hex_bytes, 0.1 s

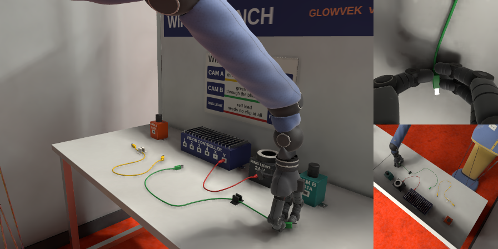R 279 510 734, 4 100 -3, 66 0 75, 4, tips 0 -15 159, 15 7 161, -15 16 160. Base. Camera 518, 0 28 96, 100 -1 0

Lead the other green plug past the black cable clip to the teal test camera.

7747EF8097F480A638FFF8008257E88007E77F58007E77F8800800800
